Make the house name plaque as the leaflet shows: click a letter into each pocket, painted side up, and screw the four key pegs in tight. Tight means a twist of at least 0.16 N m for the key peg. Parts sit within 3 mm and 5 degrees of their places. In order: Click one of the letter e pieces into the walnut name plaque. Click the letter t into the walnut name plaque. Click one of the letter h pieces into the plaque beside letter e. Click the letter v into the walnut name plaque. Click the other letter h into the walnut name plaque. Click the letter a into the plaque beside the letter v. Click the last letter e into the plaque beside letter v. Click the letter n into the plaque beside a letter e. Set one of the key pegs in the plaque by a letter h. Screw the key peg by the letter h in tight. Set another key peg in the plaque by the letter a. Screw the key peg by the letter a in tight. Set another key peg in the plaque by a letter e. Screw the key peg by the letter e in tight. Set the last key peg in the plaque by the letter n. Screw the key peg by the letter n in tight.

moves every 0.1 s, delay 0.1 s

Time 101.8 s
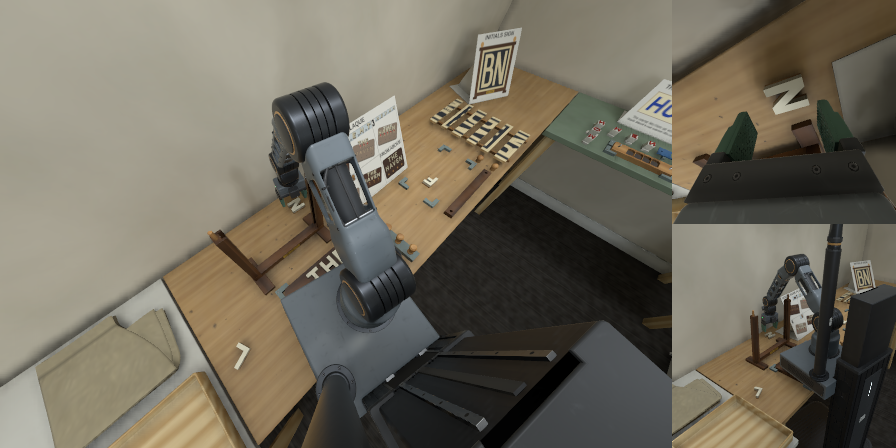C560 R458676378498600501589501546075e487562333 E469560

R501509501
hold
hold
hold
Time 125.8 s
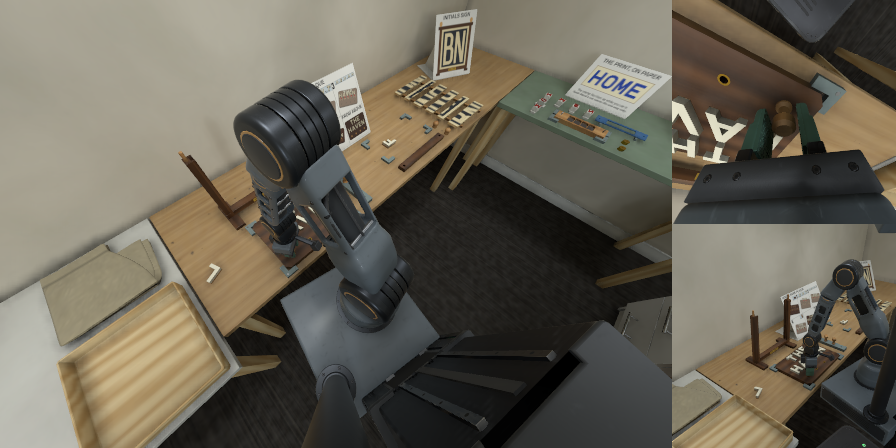C560 R460676326500600500505500400031e484547308 E469560

R500500500500447500500
R500500500500447500500
R500500500499448500500
R500500500499448500500
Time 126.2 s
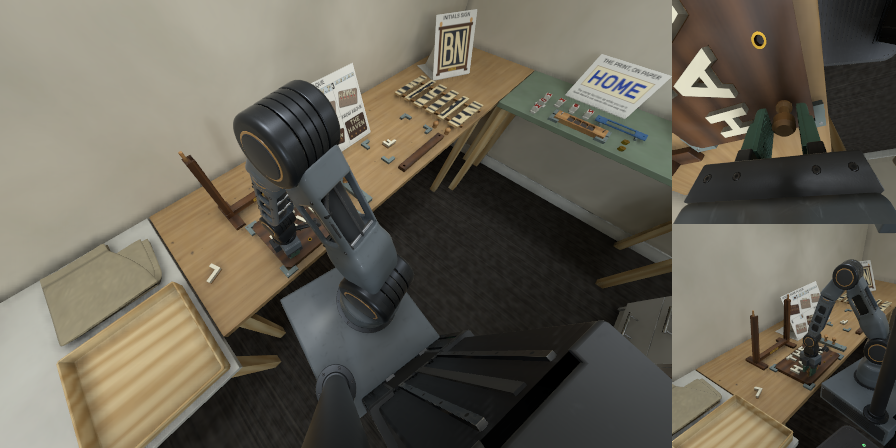C560 R460676326500600500574500432031e484547308 E469560

R500500500500447501500
R500500500500447501500
R500500500500447500500
R500500500500448500500
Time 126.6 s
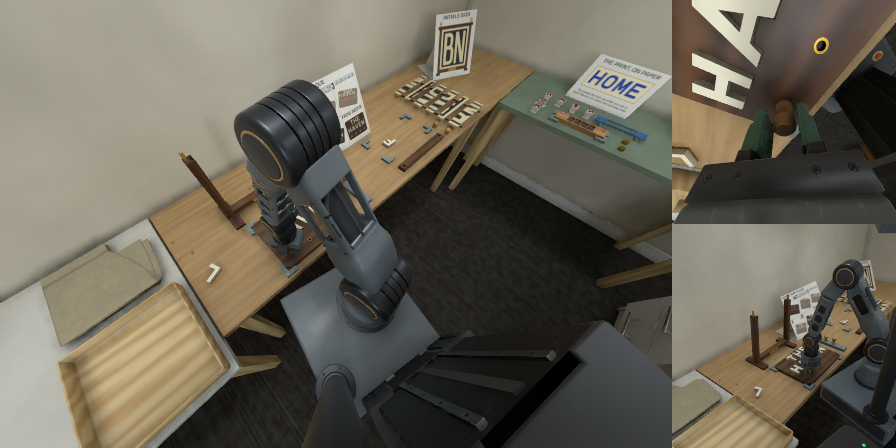C560 R460676326500600500600500504031e484547308 E469560

R500500500500447500500
R500500500500447500500
R500500500500448500500
R500500500500448500500
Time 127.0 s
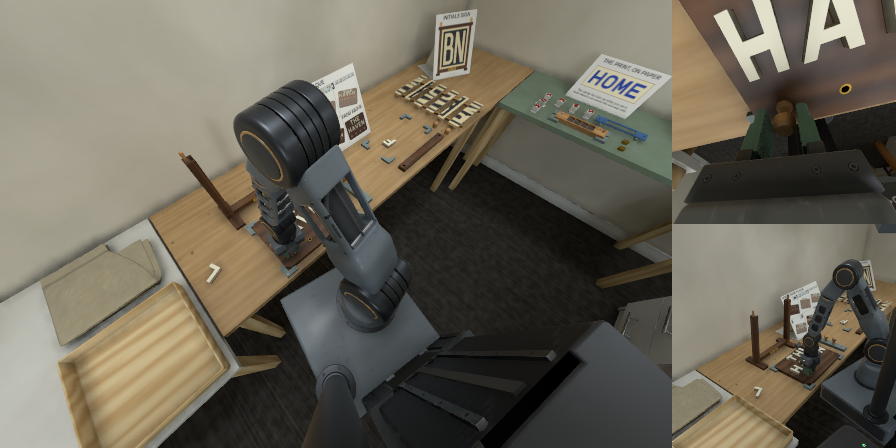C560 R460676326500600500568500573031e484547308 E469560

R500499500500447500500
R500499500499447500500
R500500500499447500500
R500500501500448501500
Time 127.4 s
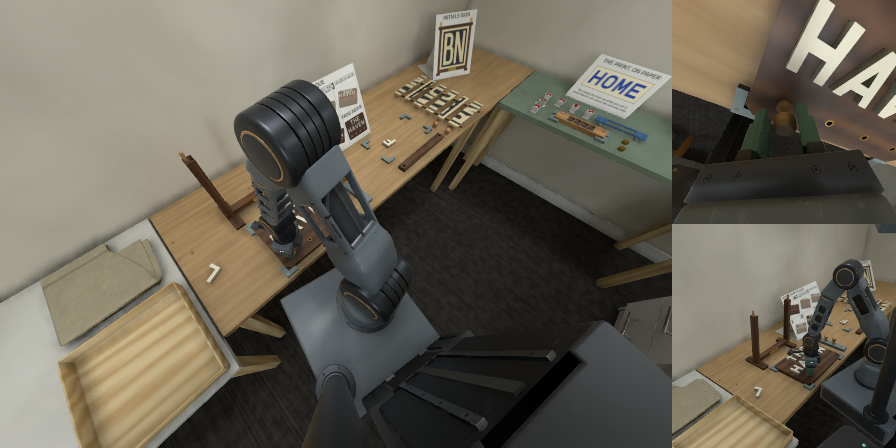C560 R460676326500600499496501600031e484547308 E469560

R500500501500448501500
R500500500500447500500
R500500500500447500500
R500500500500447500500
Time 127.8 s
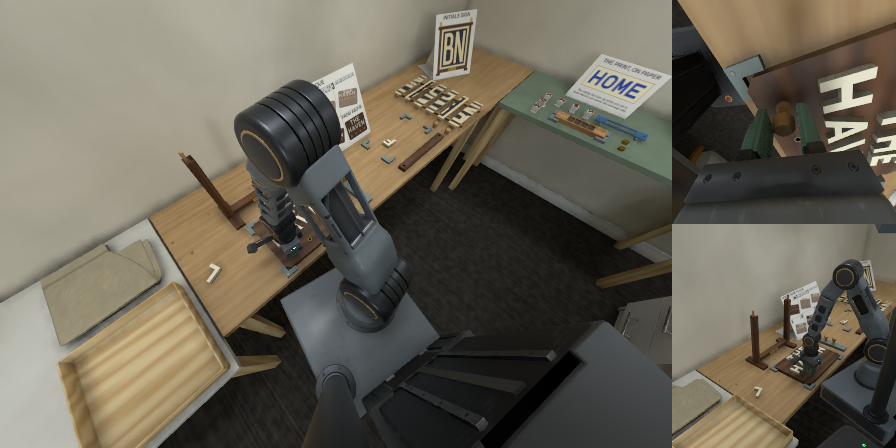C560 R460676326500600499427501569031e485547308 E469560

R501500500500447501500
R500500500500448501500
R500500500500448500500
R500500500500447500500
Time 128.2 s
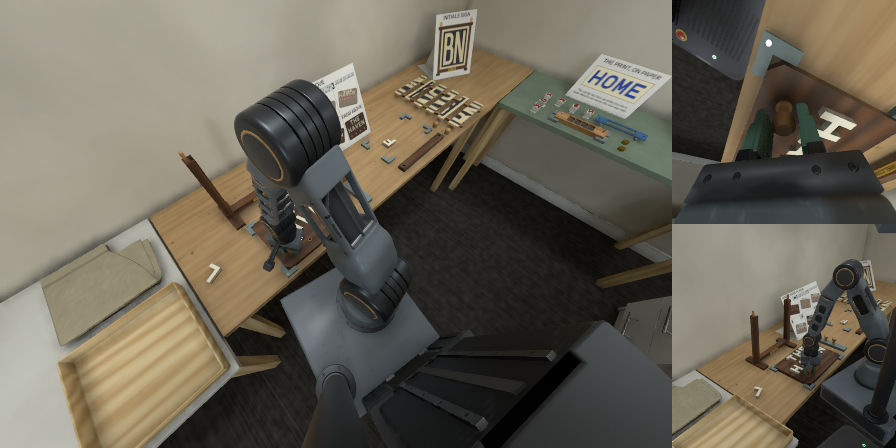C560 R460676326500600500400500497031e484547308 E469560

R500500500500448500500
R500499500500451501500
R500499500500469500500
R500500500500489500500
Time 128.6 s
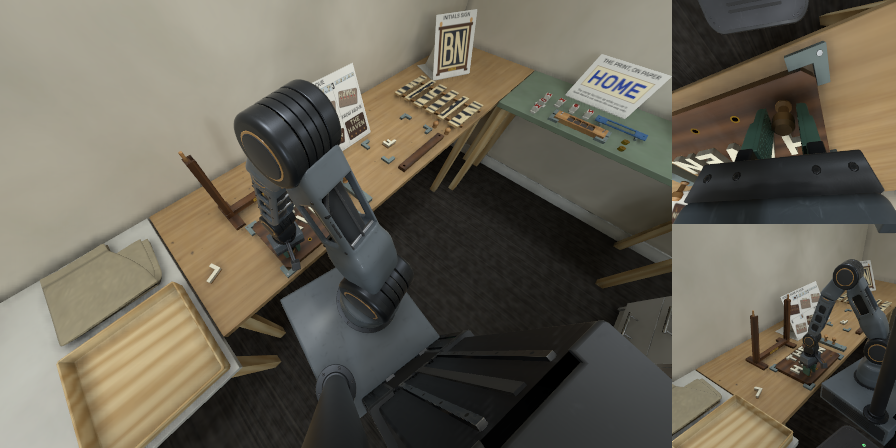C560 R460675326500600500422500437031e485547308 E469560

hold
R500500500500500500469
hold
hold
hold
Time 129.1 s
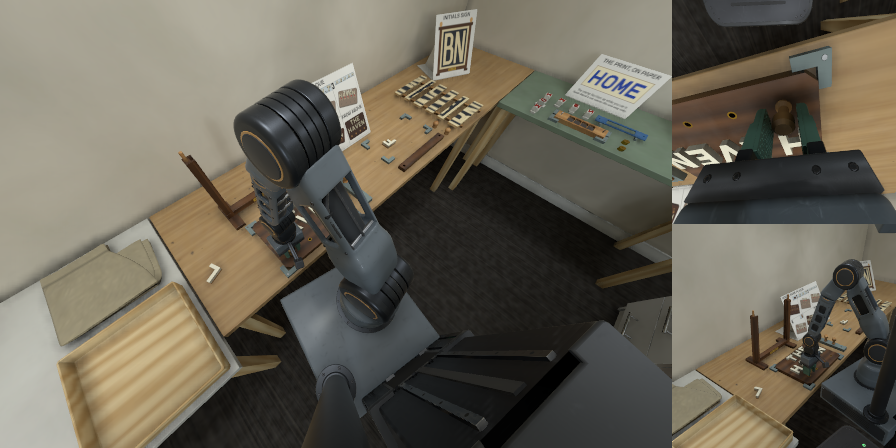C560 R460675326500600500423500436029e485547308 E469560

hold
hold
R500500500500504500500
R500500500500524500500
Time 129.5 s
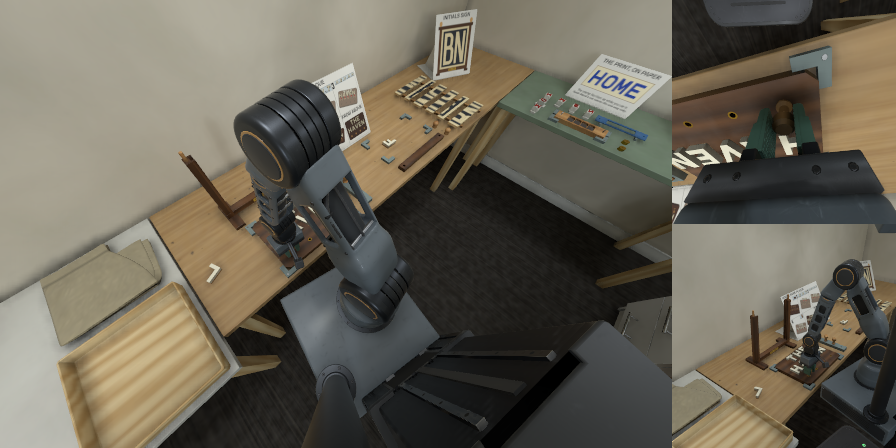C560 R460675326500600500423500436024e485547308 E469560

R500500500500544500500
R500500500500554500500
R500500500500556500500
R500500500500557500500
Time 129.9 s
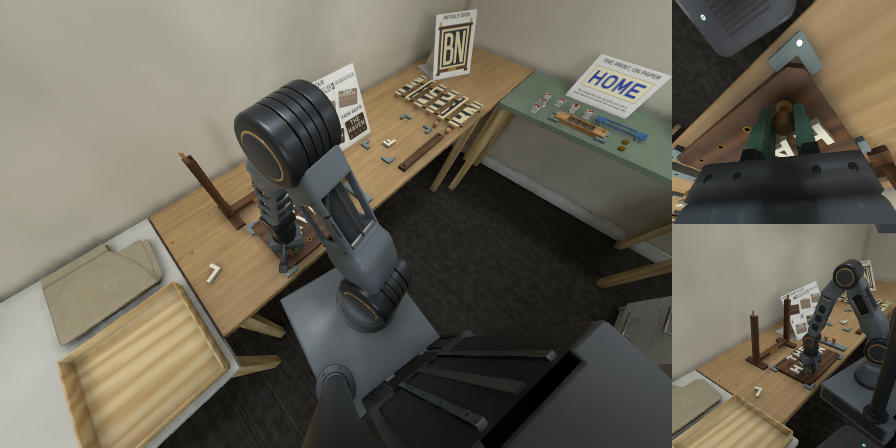C560 R460675326500600500400500495024e485547308 E469560

R500500500500556500500
R500500500500556499500
R500500500500557499500
R500500500500556500500
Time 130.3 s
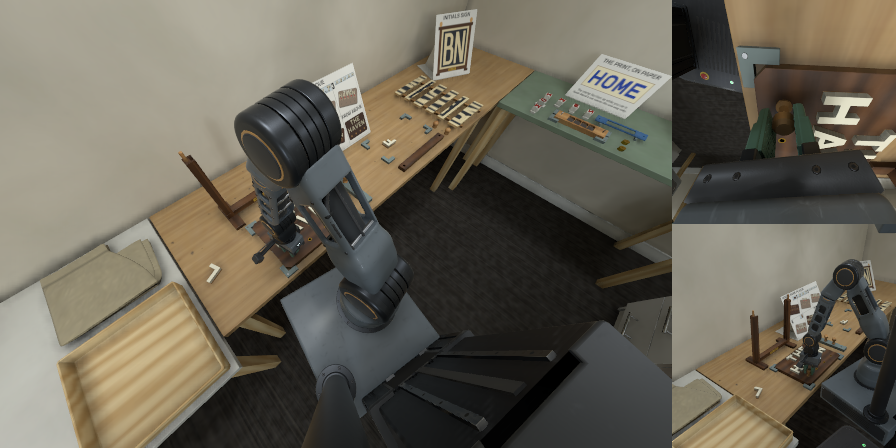C560 R460675326500600500430500571024e485547308 E469560

R500500500500556499500
R500500500500557499500
R500500500500556500500
R500500500500556500500
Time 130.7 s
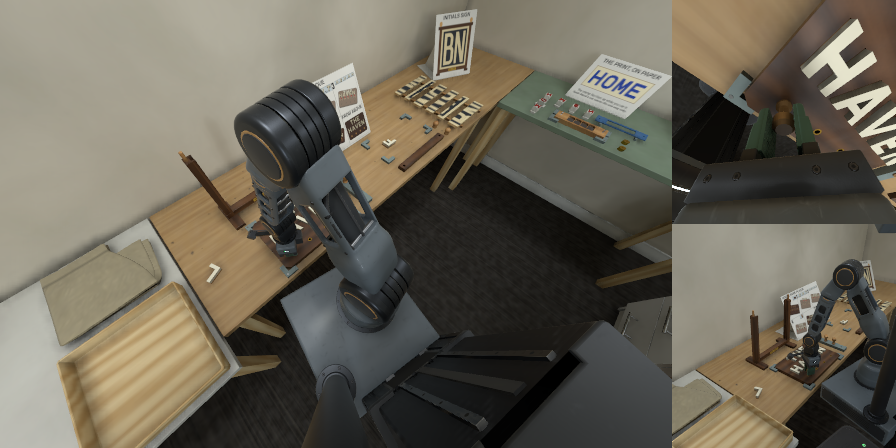C560 R460675326500600500506500600024e485547308 E469560

R500500500500556500500
R500500500500557500500
R500500500500557500500
R500500500500556499500
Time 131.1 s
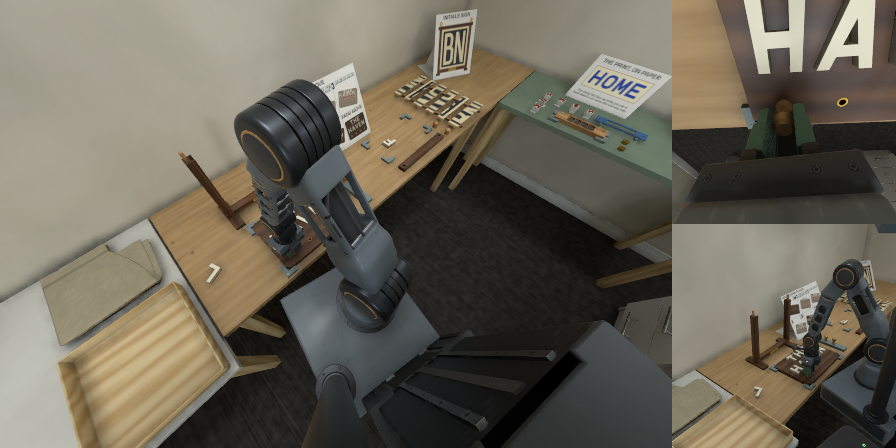C560 R460676326500600500571500570024e485547308 E469560

R500500500500556499500
R500500501500556500500
R500500501500556500500
R500500501500556499500
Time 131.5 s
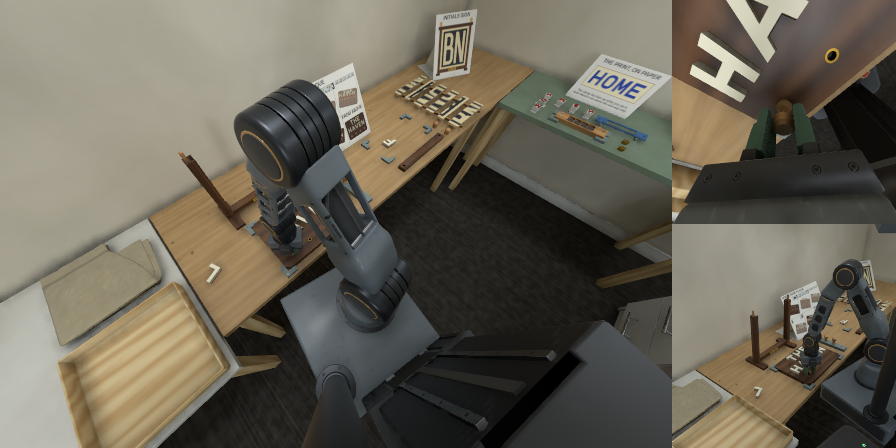C560 R460676326500600500599500484024e485547308 E469560

R500501500500556499500
R500501500500556499500
R500501500500557499500
R500501500500557499500
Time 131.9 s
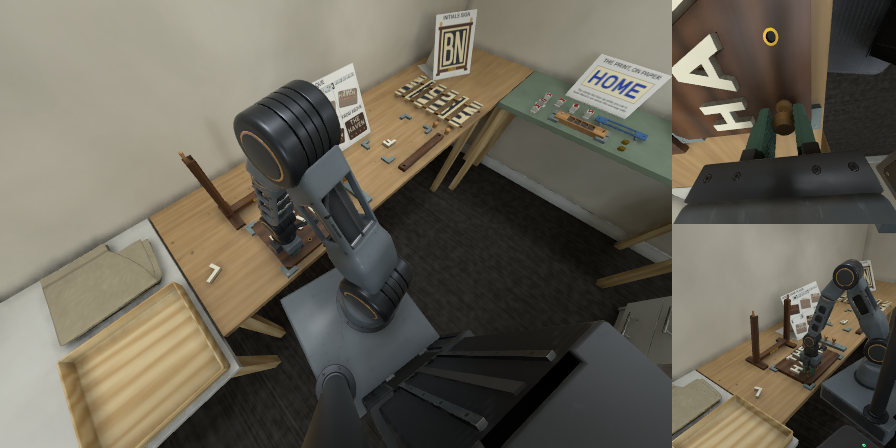C560 R460676326500600500563500422024e484547308 E469560

R500501500500556500500
R500501500500556500500
R500501500499553499515
R500500500500533500507
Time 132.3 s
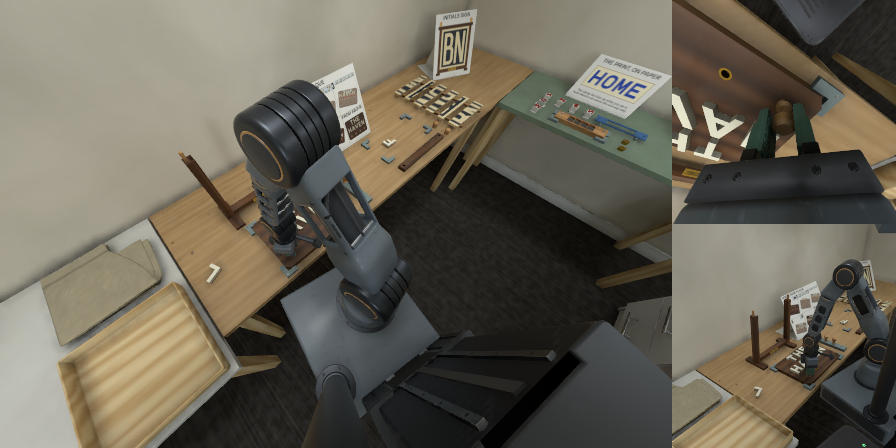C560 R460676326500600500475500403024e484547308 E469560

R500500500500513500500
hold
hold
hold
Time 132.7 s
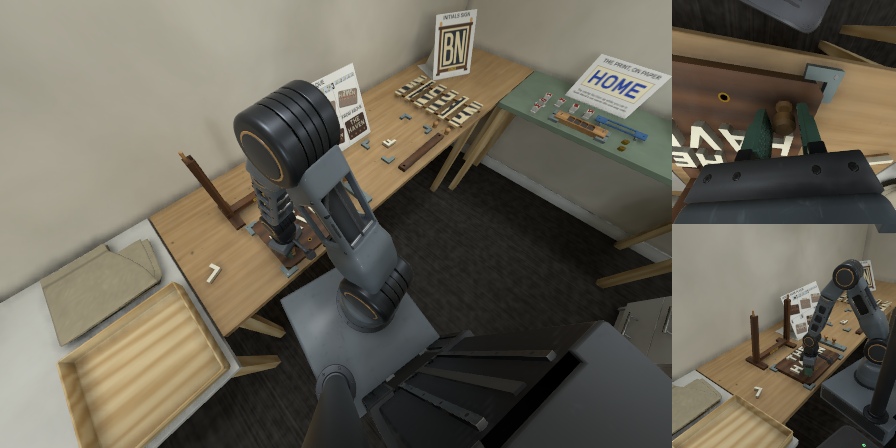C560 R460676326500600500455500411031e484547308 E469560

hold
hold
R500500500500478500500
R500500500500456500500
R500500500500448500500
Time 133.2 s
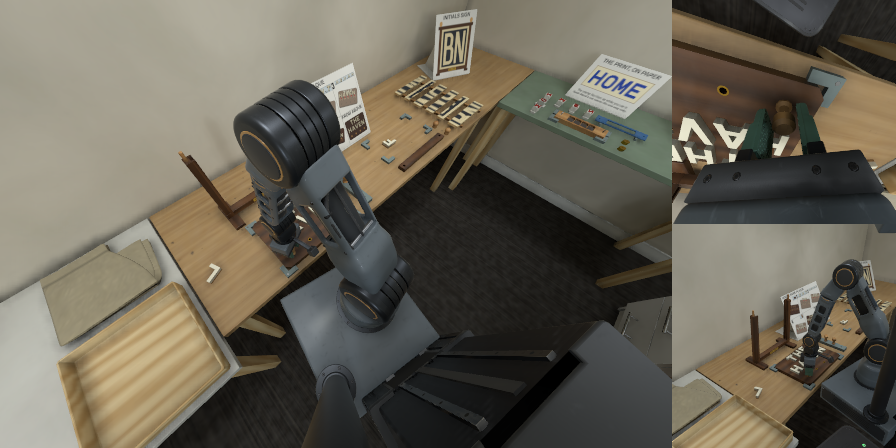C560 R460676326500600500486500401031e484547308 E469560

R500500500500448501500
R500500500500447501500
R500500500500447500500
R500500500500448500500
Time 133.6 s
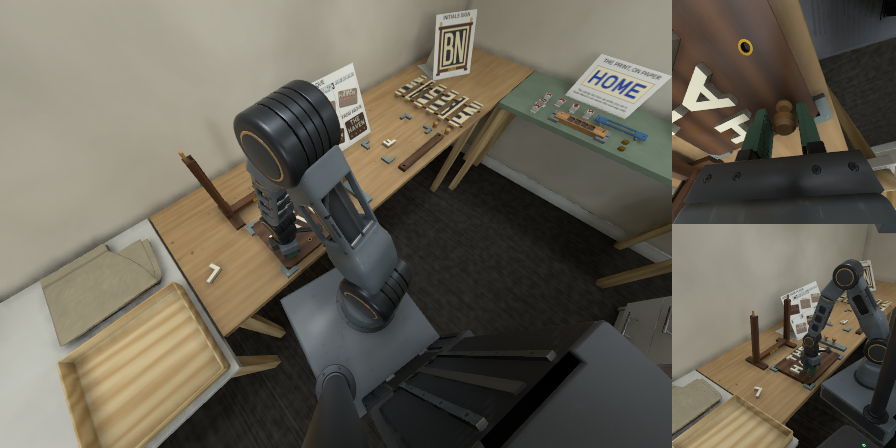C560 R460676326500600500560500420031e484547308 E469560

R500500500500448500500
R501500500500447500500
R501500500499447500500
R500500500499448500500
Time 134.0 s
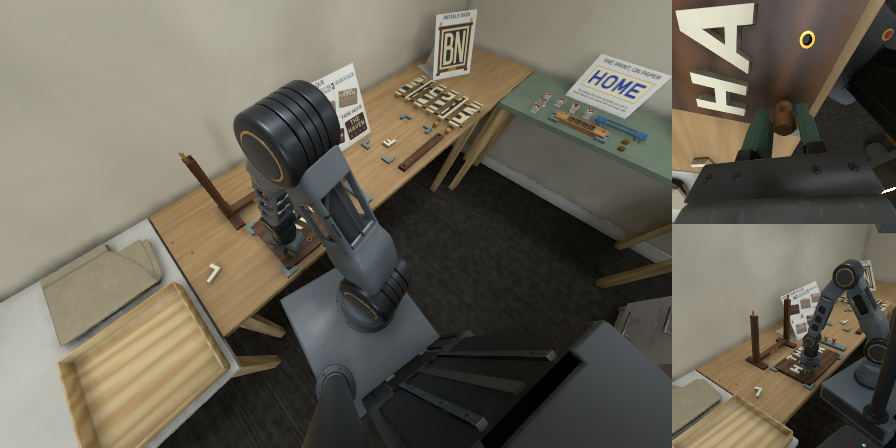C560 R460676326500600500597500476031e484547308 E469560

R500500501500448500500
R500500500500447500500
R500500500500447501500
R500500500500447501500
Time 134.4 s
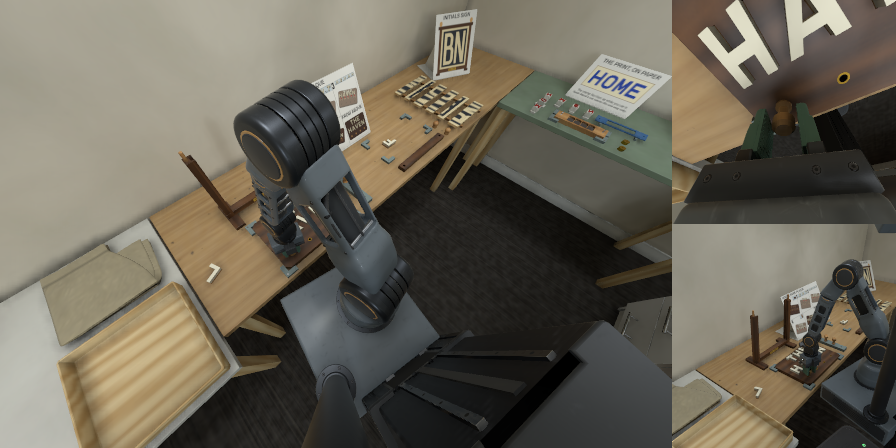C560 R460676326500600500586500551031e484547308 E469560

R500500500500447500500
R500500500500448500500
R500500500500448500500
R500500500500447500500
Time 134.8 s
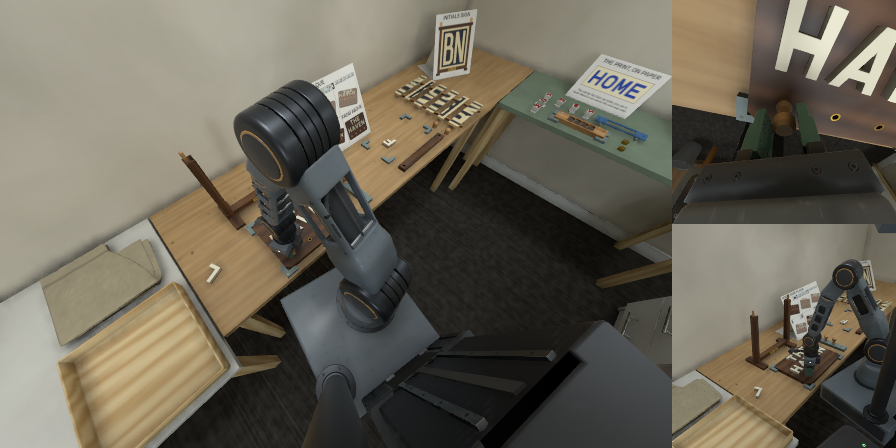C560 R460676326500600500516500599031e484547308 E469560

R500500500500447500500
R500500500500447500500
R500500500500447501500
R500500500500448501500
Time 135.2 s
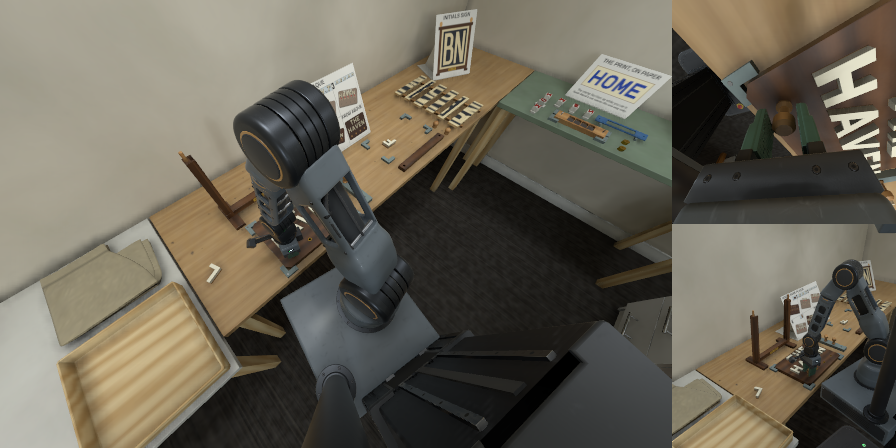C560 R460676326500600500441500581031e484547308 E469560

R500500501500448500500
R500500500500448500500
R500500500500448500500
R500500500500447500500
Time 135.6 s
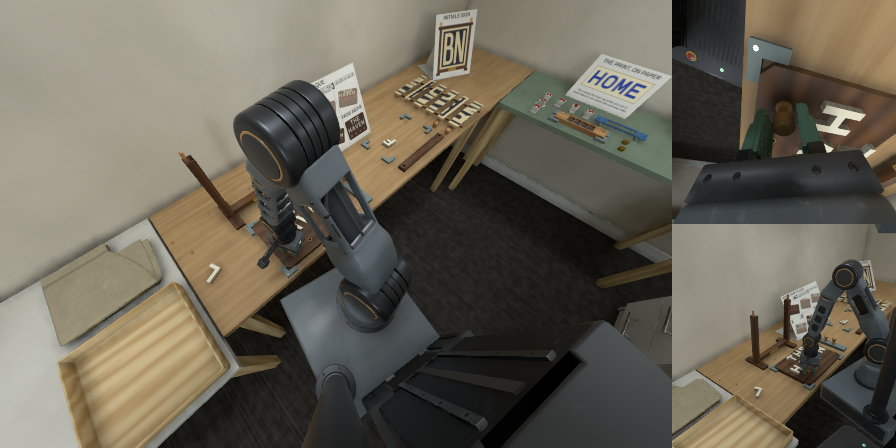C560 R460676326500600500401500517031e484547308 E469560

R500500500500447500500
R500500500500447500500
R500499500500451500500
R500499500499470500500
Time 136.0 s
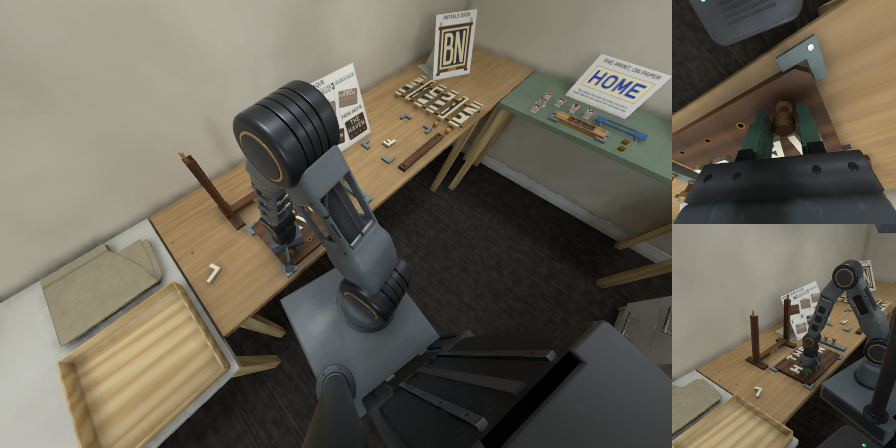C560 R460676326501600500418501443031e484547308 E469560

R500500500499489500500
hold
R500500500500500501469
hold
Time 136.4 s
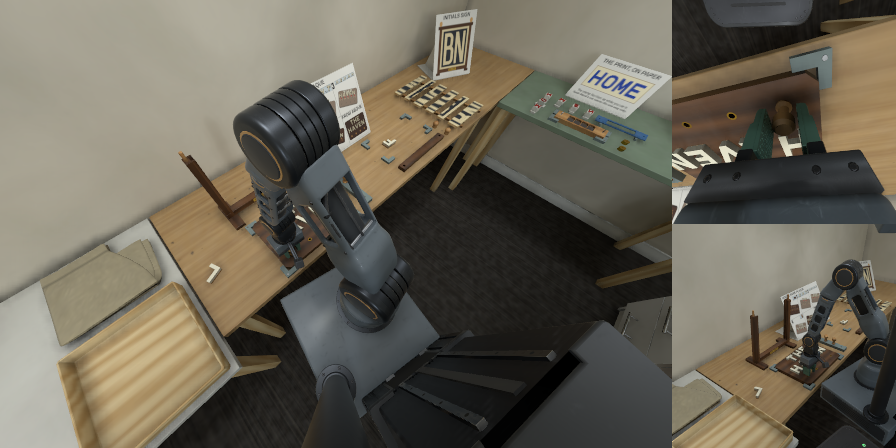C560 R460676326500600499424500435031e484547308 E469560

hold
hold
hold
hold
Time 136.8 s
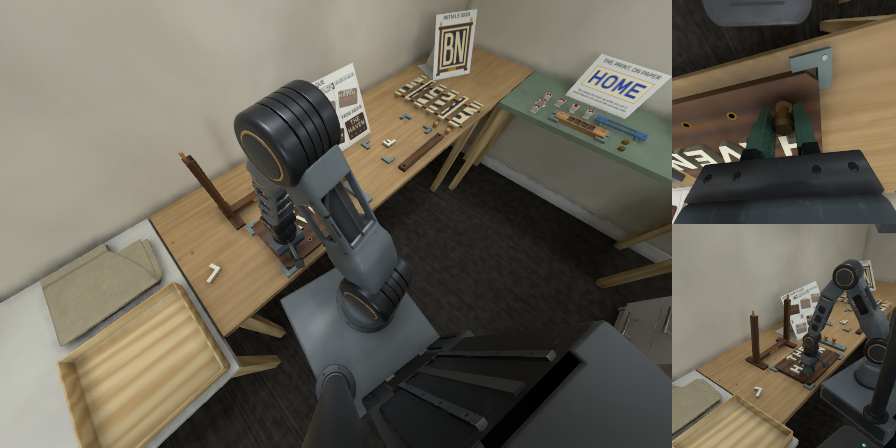C560 R460676326500600499424499435024e484547308 E469560

R500500500500504500500
R500500500500524499500
R500500500500544499500
R500500500500554499500
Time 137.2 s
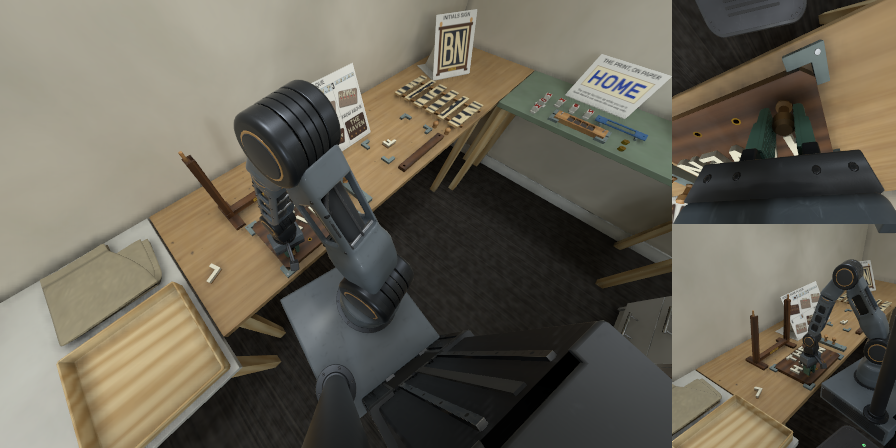C560 R460676326500600499411500455024e484547308 E469560

R500500500500556499500
R500500500500556499500
R500500500500557499500
R500500500500556499500
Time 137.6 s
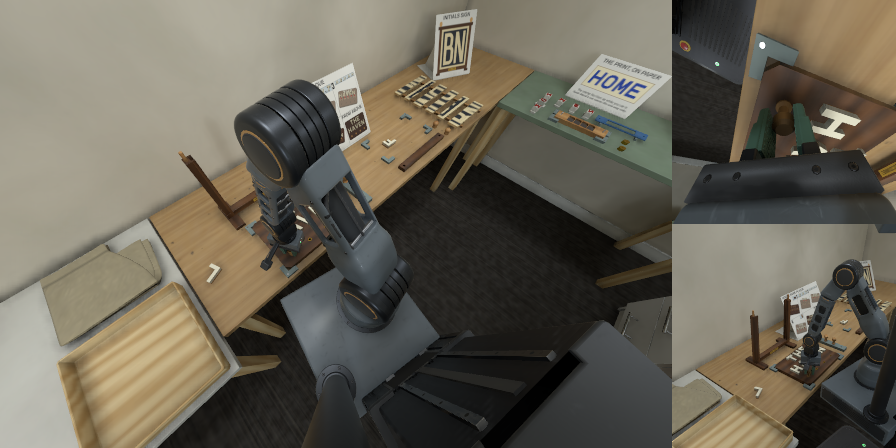C560 R460676326499600500411499545024e484547308 E469560

R500500500500556499500
R500500500500556499500
R500500500499557499500
R500500500499557499500
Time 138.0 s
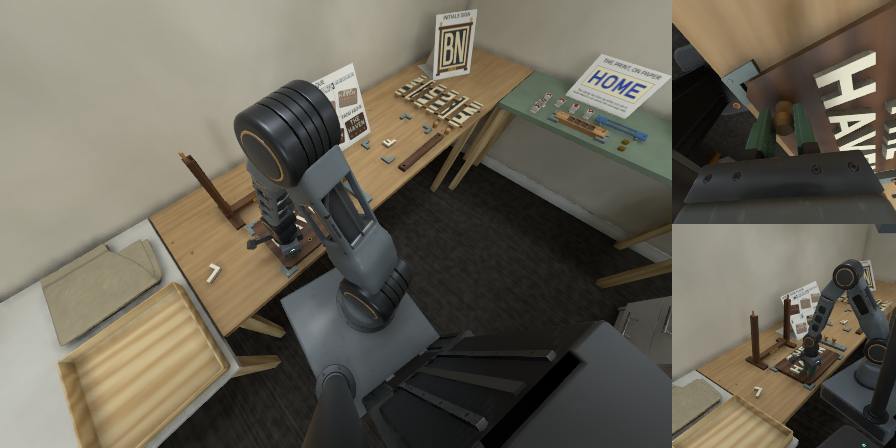C560 R460676326499600500463500593024e484547308 E469560

R500500500499557499500
R500500500499556499500
R500500500499556500500
R500500500500556500500
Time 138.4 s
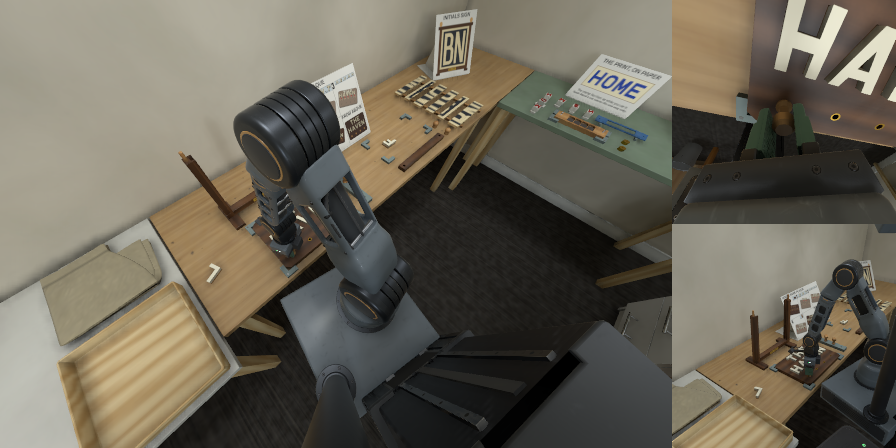C560 R460676326500600500554500584024e484547308 E469560

R500500500500557500500
R500500500500557500500
R500500500500556500500
R500500500500556500500
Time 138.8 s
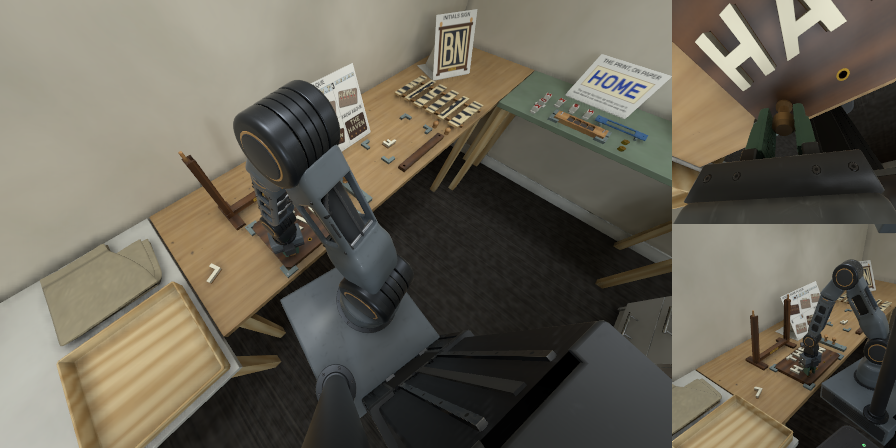C560 R460676326500600500599500516024e484547308 E469560

R500500500500557500500
R500500500500557500500
R500500500500556500500
R500500500500556500500
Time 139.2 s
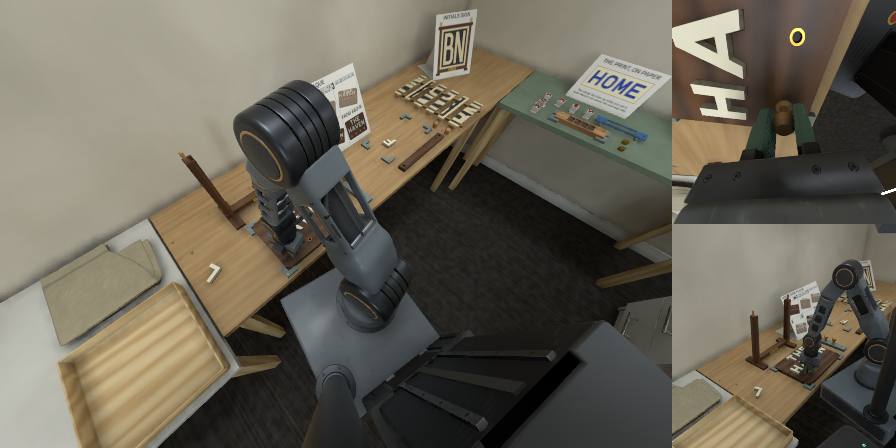C560 R460676326500600500578500437024e484547308 E469560

R500500500500556500500
R500500500500556499500
R500500500500556499500
R500500500500557500500
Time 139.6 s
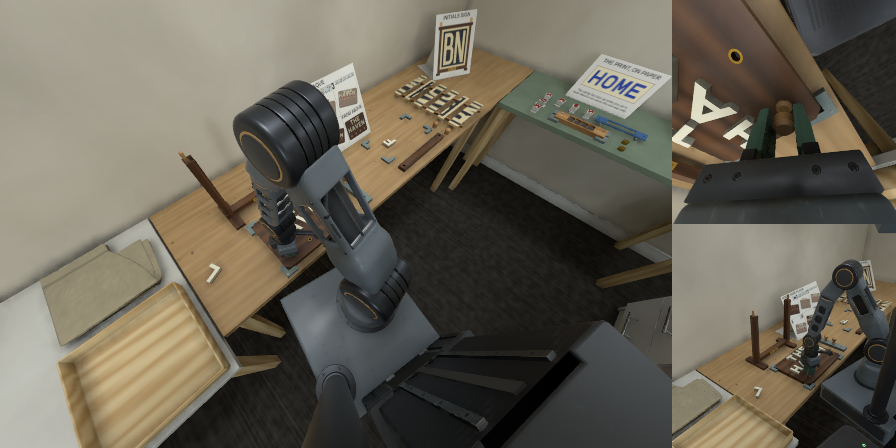C560 R460676326500600500506500400024e484547308 E469560

R500500500500553500515
R500500500499533500507
R500500500499512500500
R500500500500502500500
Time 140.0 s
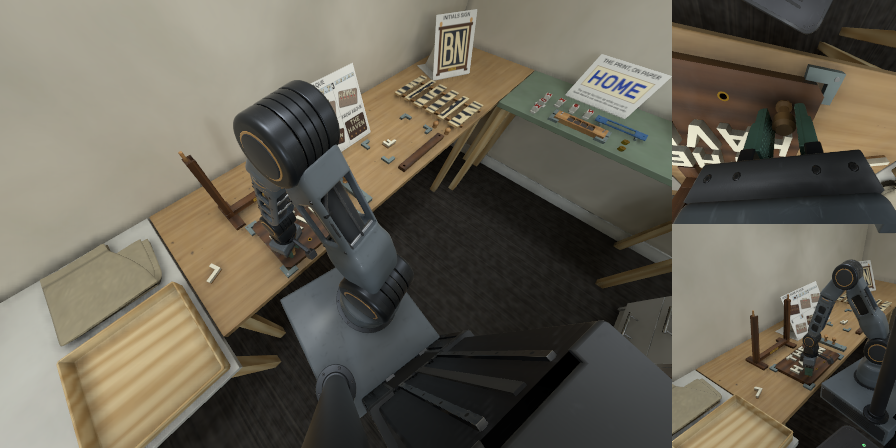C560 R460676326500600499457499410032e484547308 E469560

hold
hold
hold
hold
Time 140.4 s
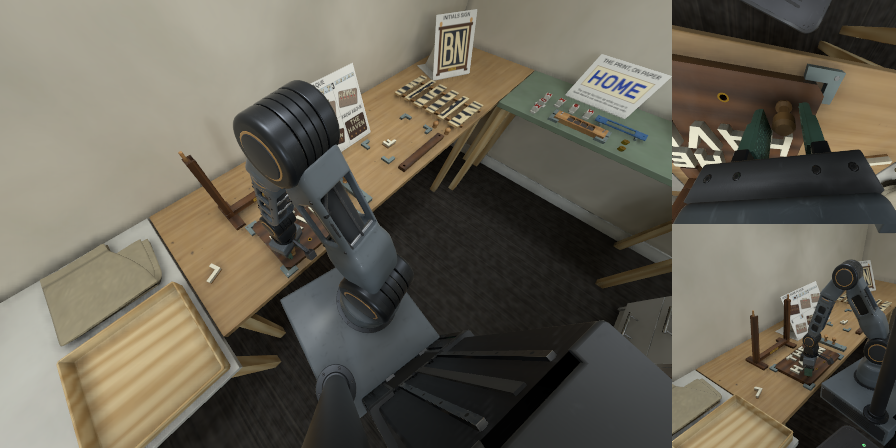C560 R460676326500600500456500410031e484547308 E469560

hold
hold
R500500500500477500500
R500500500500453500500
R500500500500444500500
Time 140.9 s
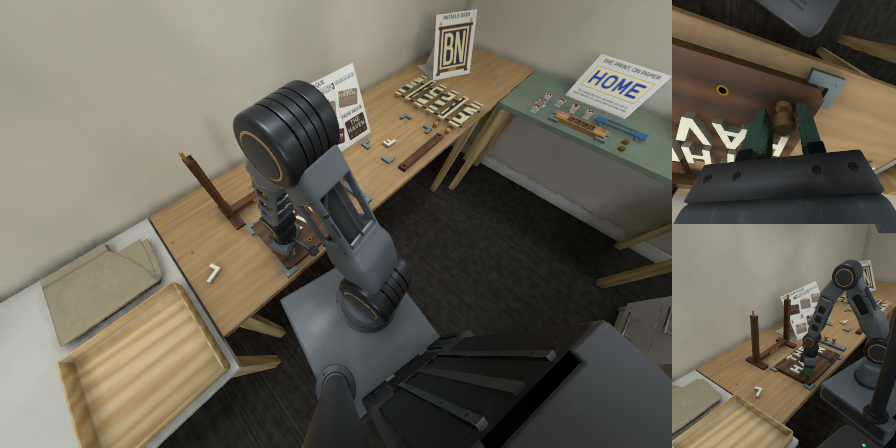C560 R460676326500600500489500401031e484547308 E469560

R500500500500444500500
R500500500500444500500
R500500500500444501500
R500500500499444501500
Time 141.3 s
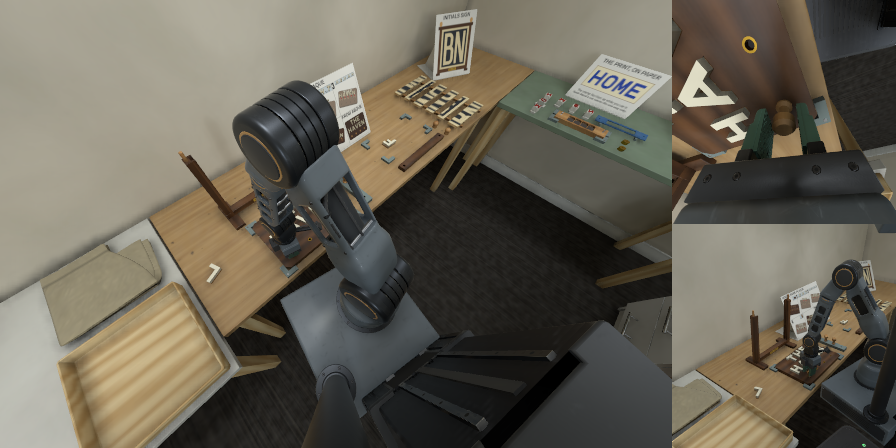C560 R460676326500600500558500418031e484547308 E469560

R501500500499444500500
R500500501500443500500
R500500501500444500500
R500500500500444500500
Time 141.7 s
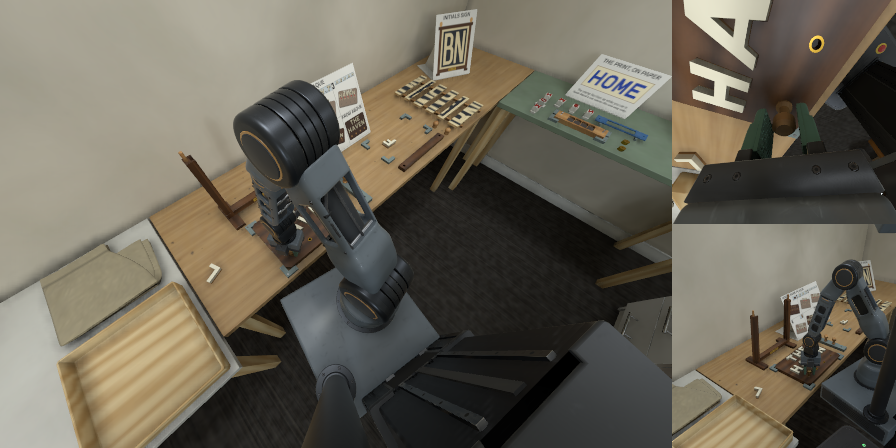C560 R460676326500600500599500488031e484547308 E469560

R500500500500444500500
R500500500500443501500
R500500500500444501500
R500500500500444500500
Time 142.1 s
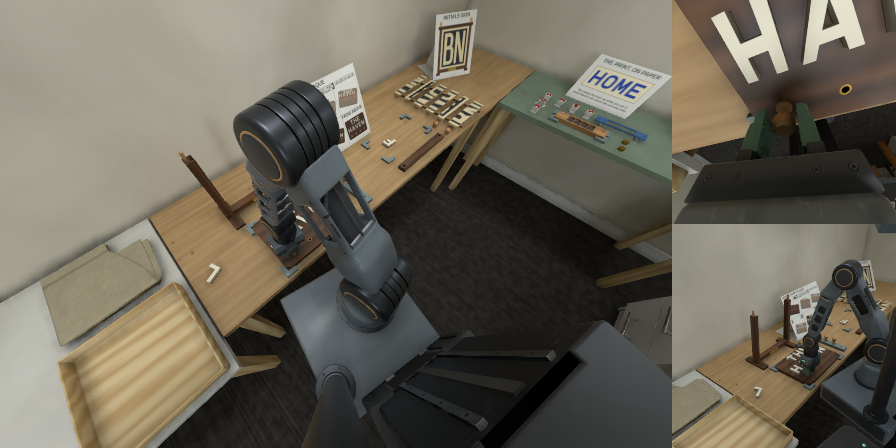C560 R460676326499600500568501573031e484547308 E469560

R500500500500443500500
R500500500500443500500
R501500500500444500500
R500500500500444500500
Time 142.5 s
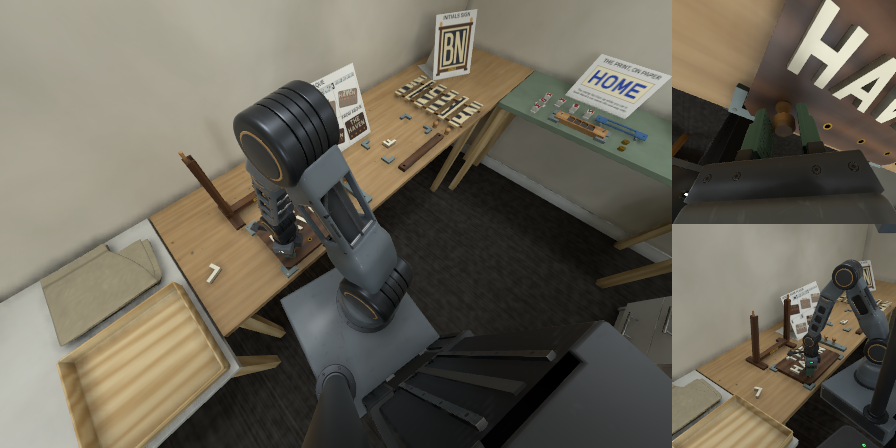C560 R460676326500600500501500600031e484547308 E469560

R500500500500444500500
R500500500500444500500
R500500500500444500500
R500500500500444501500
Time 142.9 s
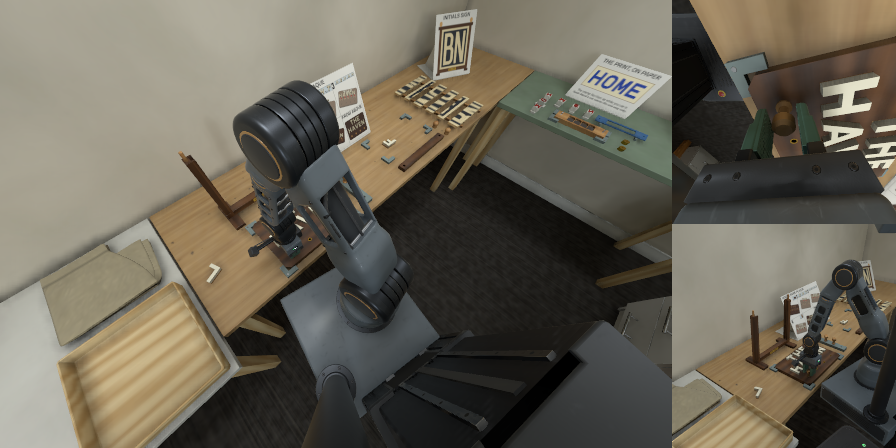C560 R460676326500600500427500568031e484547308 E469560

R500500500499444501500
R500500500500444500500
R500500500500444500500
R500500500500444500500
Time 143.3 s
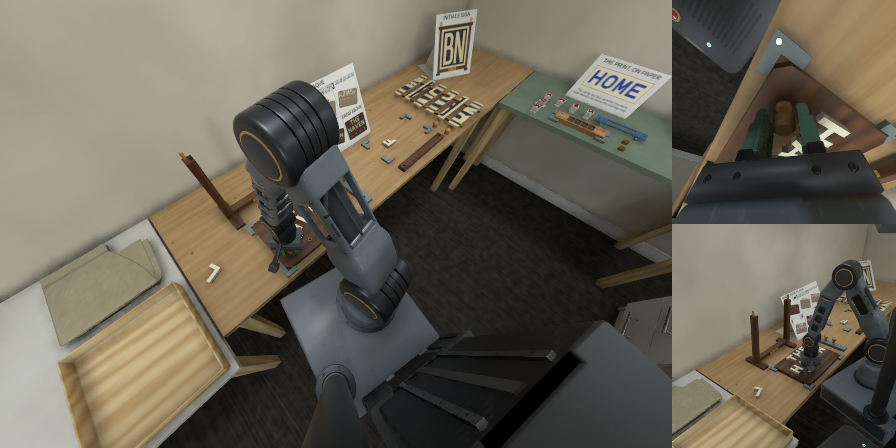C560 R460676326500600500402500481031e484547308 E469560

R500500500500448500500
R500500500500467500500
R500500500500488500500
hold
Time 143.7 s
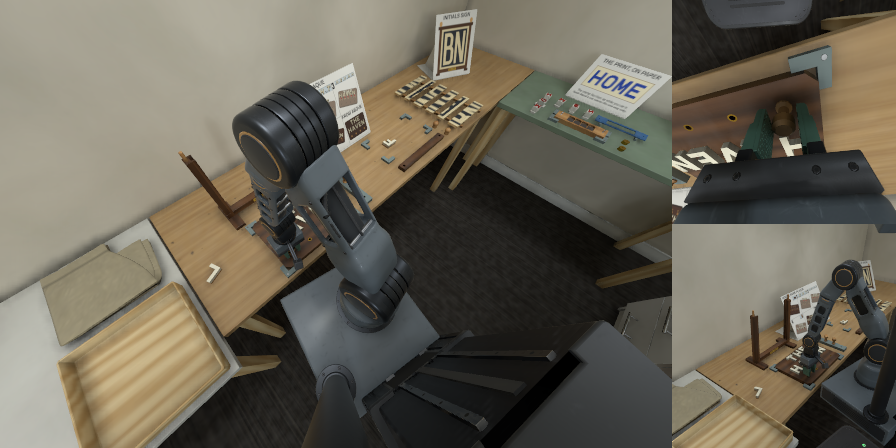C560 R460676326501600500423500436031e484547308 E469560

R500500500500500501469
hold
hold
hold
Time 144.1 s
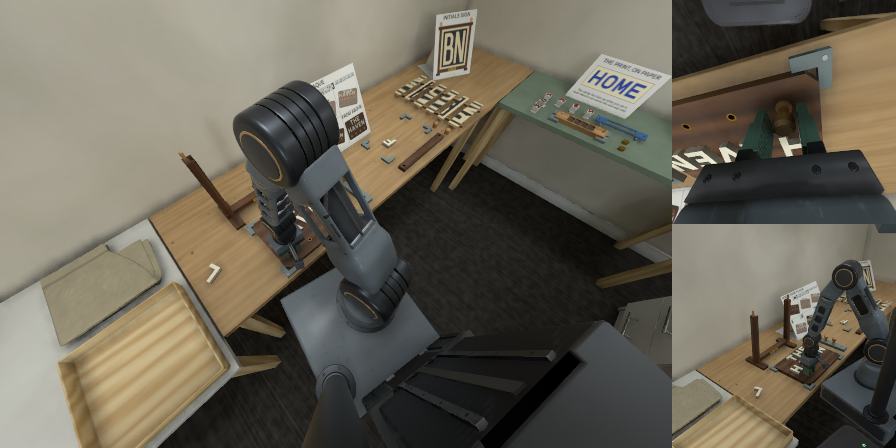C560 R460676326500600500423500436031e484547308 E469560

hold
hold
R500499500500504499500
R500499500500523499500
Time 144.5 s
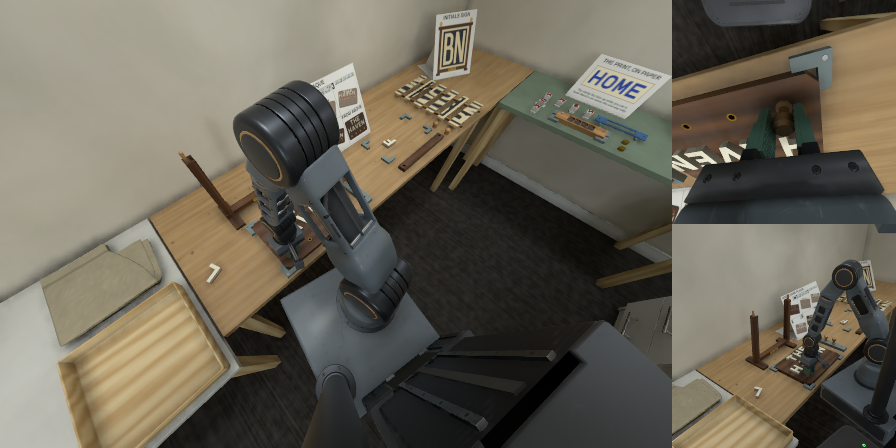C560 R460676326500600500422500438024e484547308 E469560

R500500500500544500500
R500500500500554500500
R500500500500556499500
R500500500500556499500
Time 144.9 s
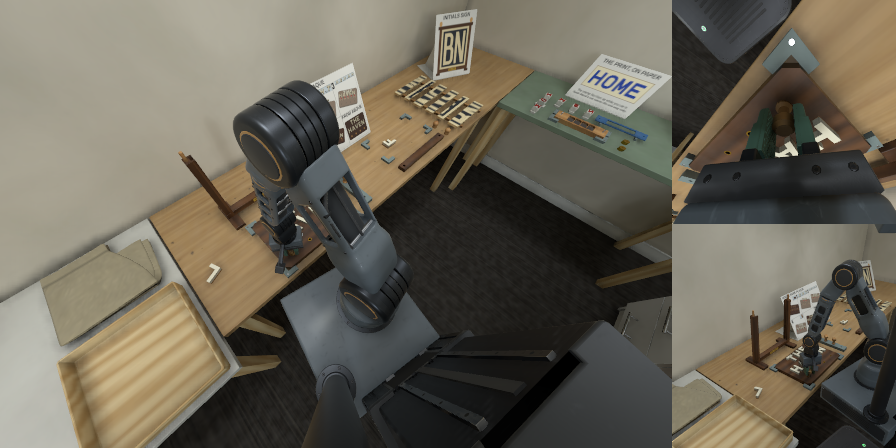C560 R460676326500600500400500495024e484547308 E469560

R500500500500556499500
R500500500500557499500
R500500500500556499500
R500500500500556499500
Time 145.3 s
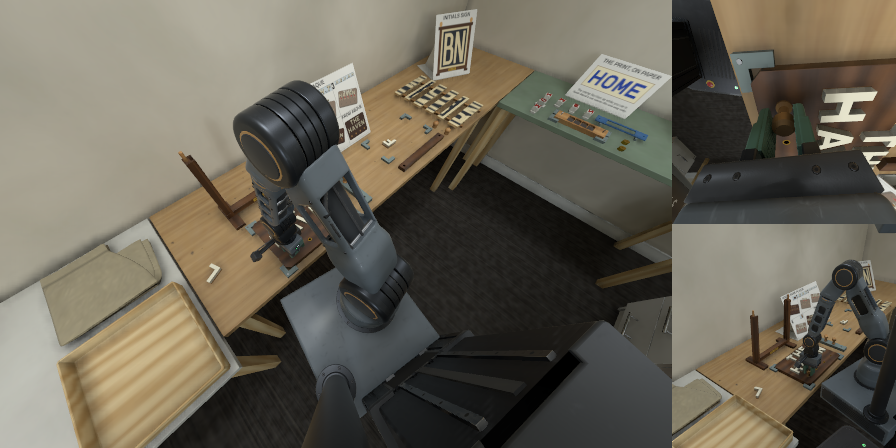C560 R460676326500600500437500578024e484547308 E469560

R500500500499556499500
R500500500499557499500
R500500500500557499500
R500500500500557500500
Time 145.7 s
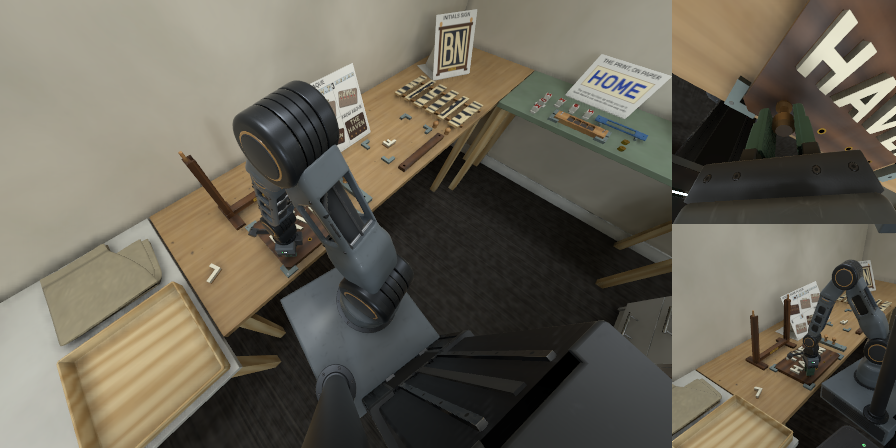C560 R460676326500600500505500600024e484547308 E469560

R500500500500557500500
R500500500500556500500
R500500500500556500500
R500500500500557500500
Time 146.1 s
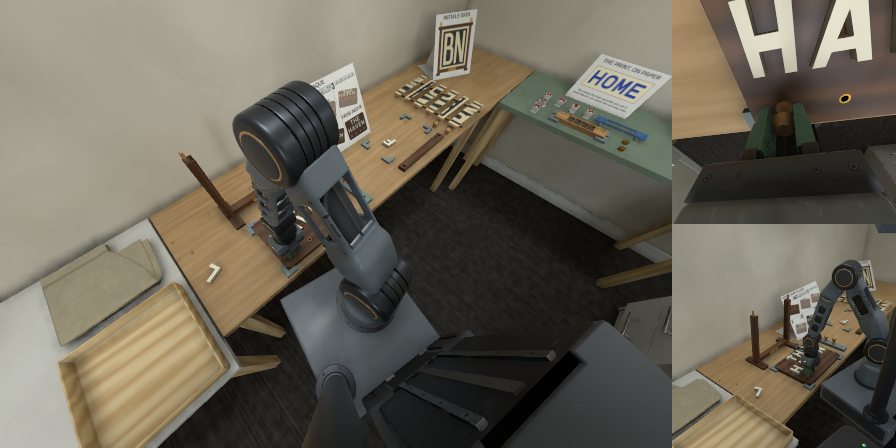C560 R460676326500600500578500563024e484547308 E469560

R500500500500556500500
R500500501500556500500
R500500501500557500500
R500500500500557500500
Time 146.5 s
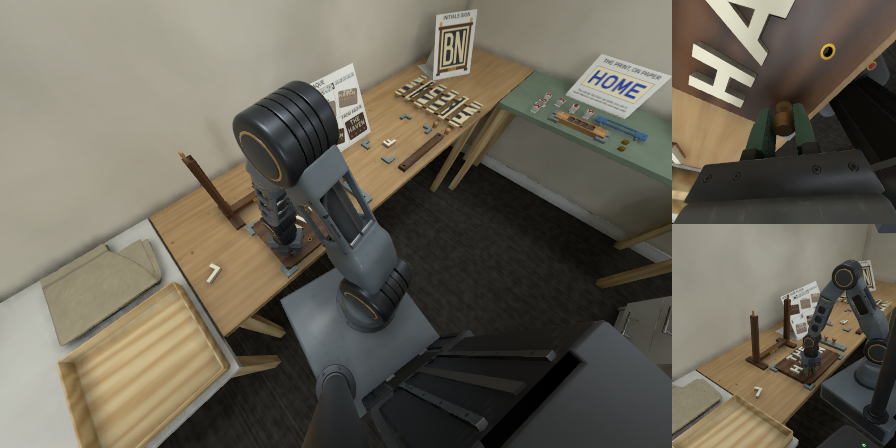C560 R460676326500600500596500474024e484547309 E469560

R500500500500556499500
R500500500500556499500
R500500500500556500500
R500500500500557500500
